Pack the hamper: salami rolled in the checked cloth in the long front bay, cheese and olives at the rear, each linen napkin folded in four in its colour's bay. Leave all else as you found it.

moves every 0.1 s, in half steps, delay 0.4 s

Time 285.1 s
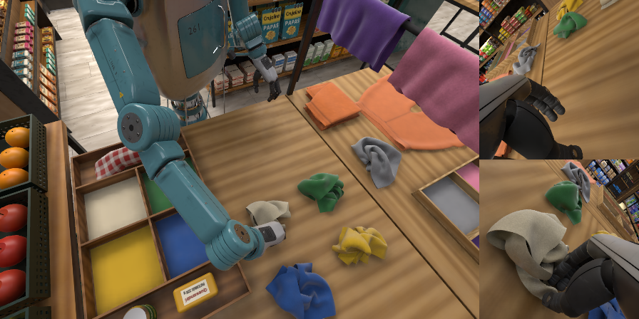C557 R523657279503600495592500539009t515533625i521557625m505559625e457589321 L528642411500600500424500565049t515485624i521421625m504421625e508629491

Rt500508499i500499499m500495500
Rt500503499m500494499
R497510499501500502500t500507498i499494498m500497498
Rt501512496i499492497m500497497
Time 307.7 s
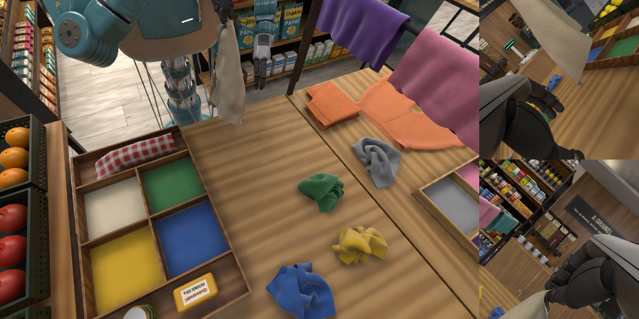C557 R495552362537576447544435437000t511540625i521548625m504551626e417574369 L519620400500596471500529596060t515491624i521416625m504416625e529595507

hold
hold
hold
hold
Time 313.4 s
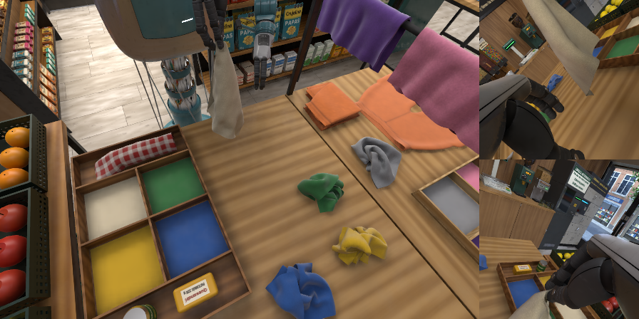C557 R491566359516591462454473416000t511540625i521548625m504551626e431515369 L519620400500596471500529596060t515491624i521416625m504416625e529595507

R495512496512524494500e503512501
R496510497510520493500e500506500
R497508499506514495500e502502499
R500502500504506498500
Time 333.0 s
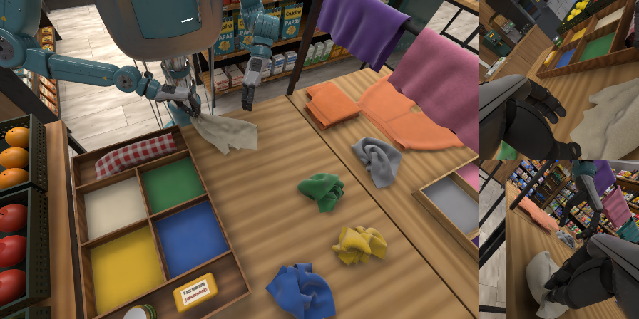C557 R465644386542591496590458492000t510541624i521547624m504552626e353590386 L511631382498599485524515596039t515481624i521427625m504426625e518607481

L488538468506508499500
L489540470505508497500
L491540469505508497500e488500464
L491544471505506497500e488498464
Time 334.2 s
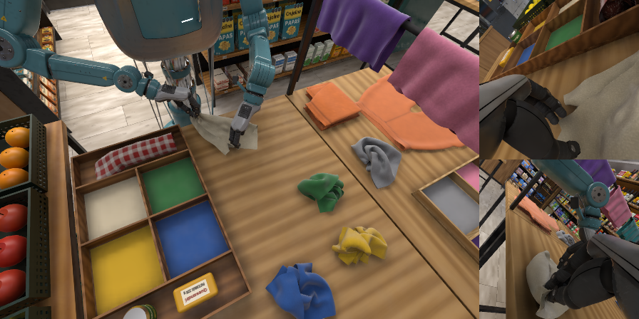C557 R465644386542591497590458492000t510541624i521547624m504552626e353590386 L505653365500600500543500590037t515479624i521427625m504427625e519604457

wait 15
L500504500
L500506500
L498506501
L498504501
L500504500
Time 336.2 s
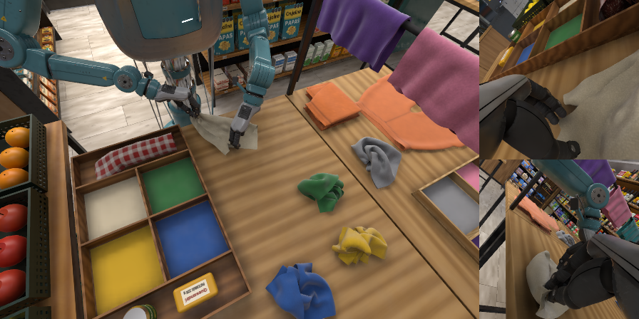C557 R465644386542591497590458492000t510541624i521547624m504552626e353590386 L505653365500600500543500590037t515479624i521427625m504427625e519604457

L500506500
L500506500
L500506500
L500504500
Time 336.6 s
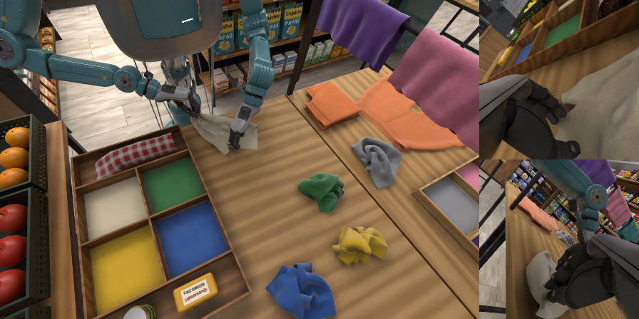C557 R465644386542591496590458492000t510541624i521547624m504552626e353590386 L505655365500600500543500590037t515479624i521427625m504427625e519604457

L500504500
L500504500
L500504500
hold
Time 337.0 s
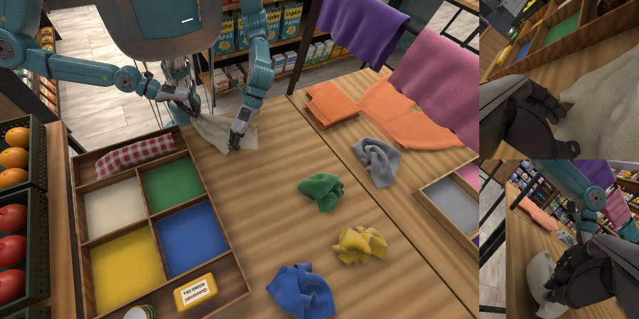C557 R465644386542591496590458492000t510541624i521547624m504552626e353590386 L505656365500600500543500590037t515479624i521427625m504427625e519604457

hold
hold
hold
L500502500t500495500i500504500m500505500
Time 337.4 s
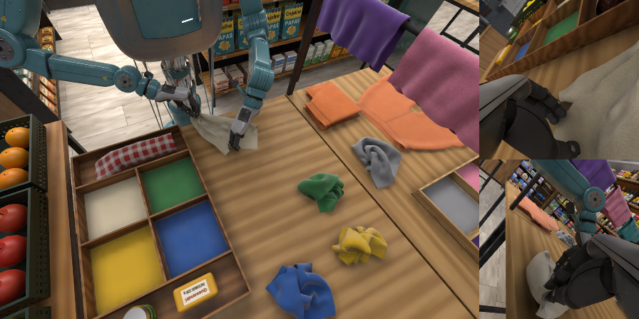C557 R465644386542591496590458492000t510541624i521547624m504552626e353590386 L505656365500600500543500590037t515479624i521427625m504427625e519604457

L500504500
L500504500i500504500m500505500
L501506502t500496500i500504500m500505500
Li500504500m500505500
Lt500496500i500504500m500505500
L501508502t500496500i500504500m500505500
Lt500496500i500504500m500505500
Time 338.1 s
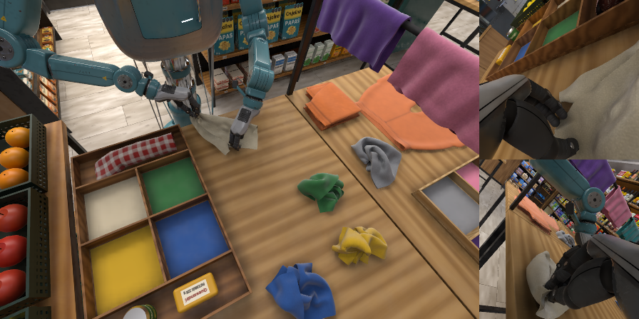C557 R465644386542591496590458492000t510541624i521547624m504552626e353590386 L505657365500600500543500590028t515475624i521431625m504433625e518604457

Lt500496500i500504500m500505500
L502506504t500495500i500505500m500505500
Lt500495500i500505500m500505500
Lt500495500i500505500m500505500
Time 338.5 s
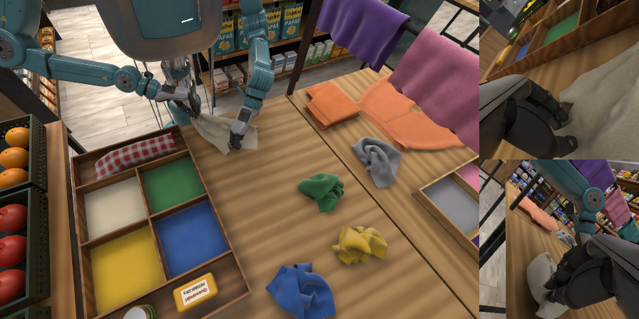C557 R465644386542591496590458492000t510541624i521547624m504552626e353590386 L505657365500600499543500590019t515472624i521435625m504439625e518604457

Lt500494500i500505500m500505500
Lt500494500i500505500m500505500
Lt500493500i500506500m500505500
L499506503t500493500i500506500m500505500
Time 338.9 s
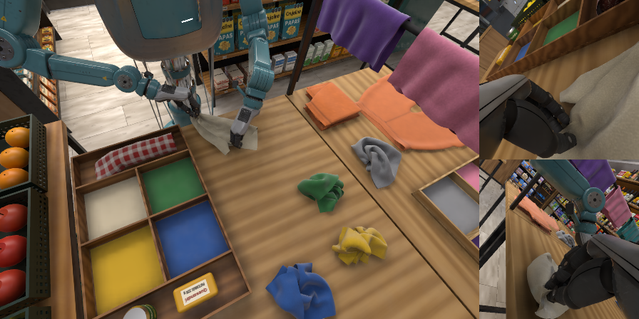C557 R465644386542591496590458492000t510541624i521547624m504552626e353590386 L505657365500600500543500590011t515468625i521440625m504444625e518604457

Lt500492499i500507499
Lt500491499i500507498
Lt500492497m500503498
Lt501488496i499508497m500505498
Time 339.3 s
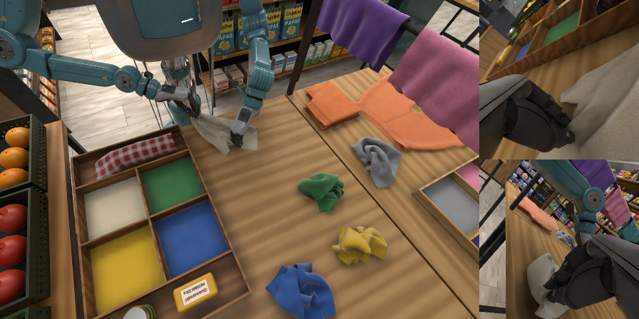C557 R465644386542591496590458492000t510541624i521547624m504552626e353590386 L505656365500600499543500590001t515463625i521445626m504449626e519604457

Lt501483494i498512495m501506497
hold
Li499511496
hold
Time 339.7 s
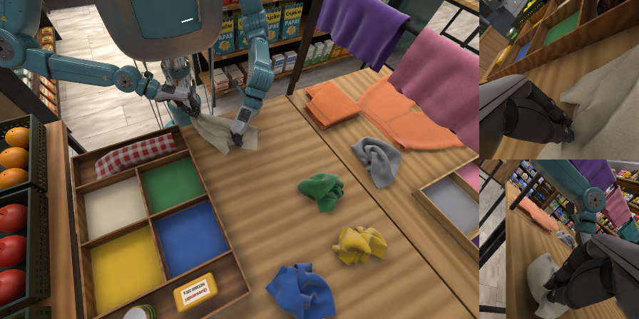C557 R465644386542591496590458492000t510541624i521547624m504552626e353590386 L505656365500600500543500590000t515461626i522448626m504451626e518604457

hold
Lt501482494i498511495
Lt502475491i498515493m500508496
L501504502t503472489i498518492m500509495
hold
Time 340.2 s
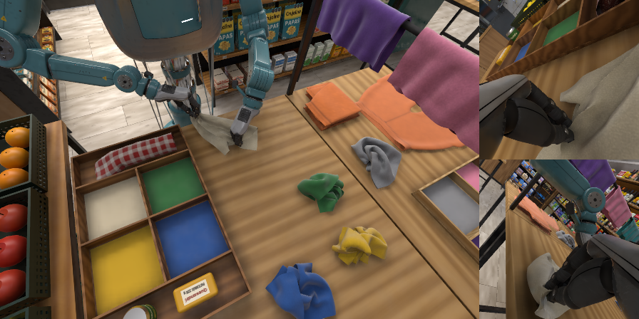C557 R465644386542591496590458492000t510541624i521547624m504552626e353590386 L505656365500600500543500590000t515461626i522449626m505452626e518604457

L501504502t502473490i495516493
Li498518492
hold
hold
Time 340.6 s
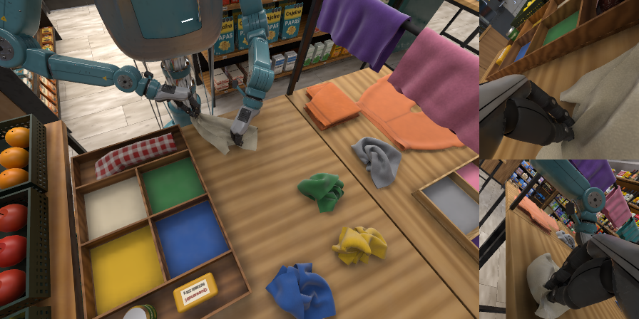C557 R465644386542591496590458492000t510541624i521547624m504552626e353590386 L505656365500600500543500590000t515460626i523449626m504454625e518604457

hold
Lt502474490
hold
hold
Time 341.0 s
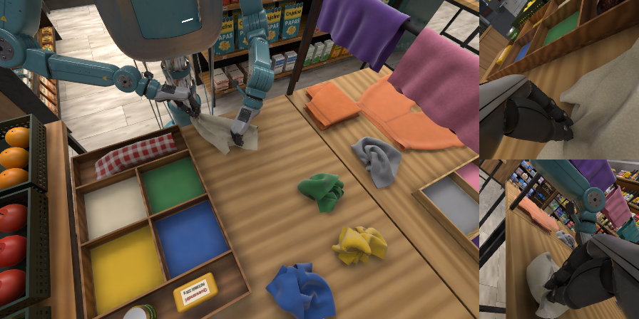C557 R465644386542591496590458492000t510541624i521547624m504552626e353590386 L505656365500600500543500590000t515458626i523448626m503454625e519604457

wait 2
L500500500
L501496502
L499494503
L500486504
L502480504
L505478504500498500500
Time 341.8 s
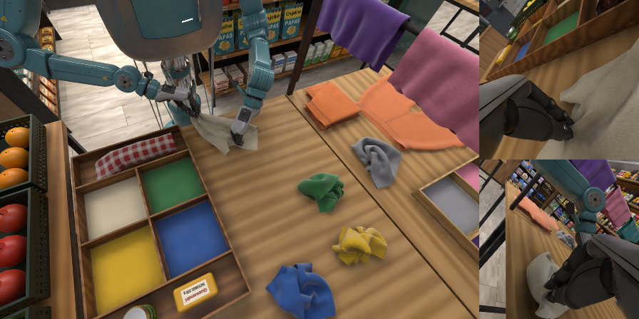C557 R465644386542591497590458492000t510541624i521547624m504552626e353590386 L505656365500600500543500590000t515458626i523448626m503454625e519604457

L505478506500496500500
L506478508500496500500
L508478507501496502500
L510480506501496502500
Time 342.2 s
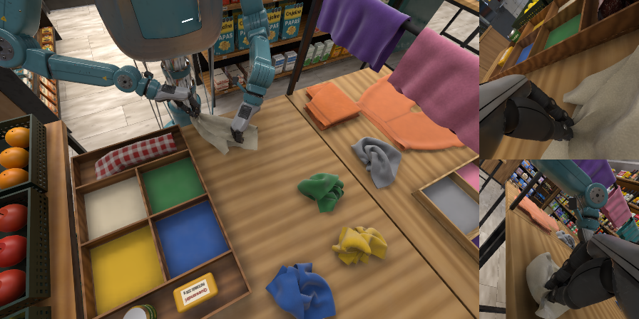C557 R465644386542591497590458492000t510541624i521547624m504552626e353590386 L505653366500600500543500590000t515458626i523448626m503454625e519604458

L509482509500496500500
L509484509
L507488505502498499500
L505494502
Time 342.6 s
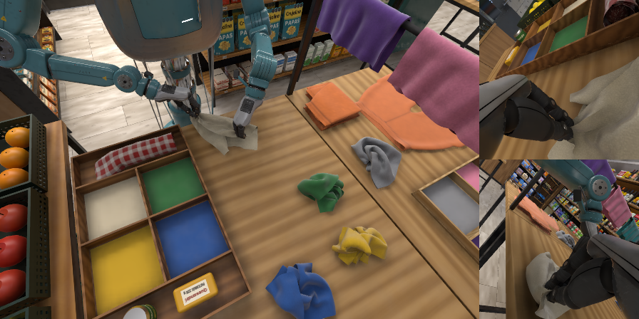C557 R465644386542591496590458492000t510541624i521547624m504552626e353590386 L507648368500600500539500592000t515458626i523448626m503454625e521604460

hold
L500500500
hold
hold
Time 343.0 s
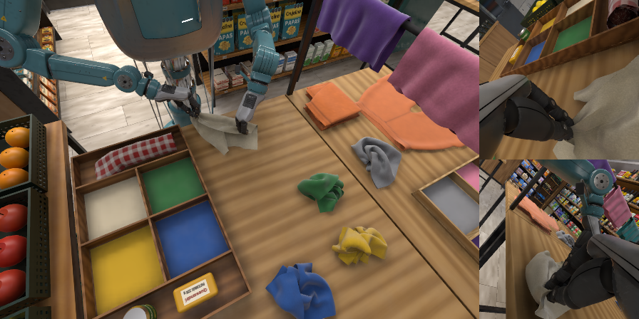C557 R465644386542591496590458492000t510541624i521547624m504552626e353590386 L509645369500600501538499593000t515458626i523448626m503454625e522604461

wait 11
R502492495500504500500 L502492504498496501500
R505482488501506502500 L505482506496492502500
R508470485501508502500 L509472509496490500500
R509460479499512503500 L512466510494488501500
R511458474499514503500 L514460510494484501500
